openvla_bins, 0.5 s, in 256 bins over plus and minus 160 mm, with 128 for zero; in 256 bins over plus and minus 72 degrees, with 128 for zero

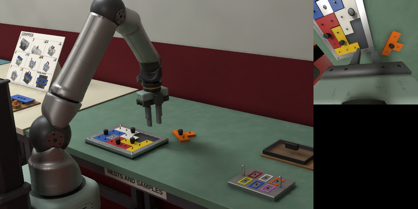R -9 62 1774, 6 95 31, 82 -22 53, 31. Camera 695, -6 -95 -31

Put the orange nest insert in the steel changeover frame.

195 124 160 124 69 109 71
